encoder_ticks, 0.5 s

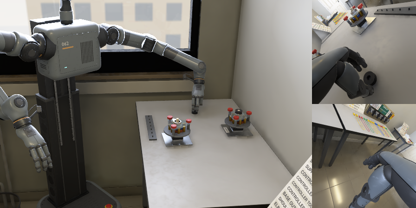R joints -13 117 -35 124 5 -14 104, 443 -405 158, 0 0 -100, 100 0 0, 96, tips 17 -13 122, 29 106 123, 6 107 125, -18 107 121. L joints -4 74 -11 60 123 -67 -94, 371 619 39, 0 0 -100, -64 77 0, 49, tips 17 -14 124, 27 -80 124, 6 -80 124, -13 -40 67. Torso joints 740. Base. Camera 1541 -894 883, -64 65 -40, 71 71 1
1900,3377,1648,3454,2103,1888,3234,96,17,-13,122,29,106,123,6,107,125,-18,107,121,2006,2886,1918,2733,3446,1287,976,49,17,-14,124,27,-80,124,6,-80,124,-13,-40,67,740,0,0,2048

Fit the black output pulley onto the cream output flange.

1901,3378,1646,3454,2102,1888,3235,96,17,-13,122,29,106,124,6,107,125,-18,107,121,2038,2849,1904,2691,3420,1283,949,47,17,-15,123,27,-79,124,6,-78,124,-13,-40,68,740,0,0,2048
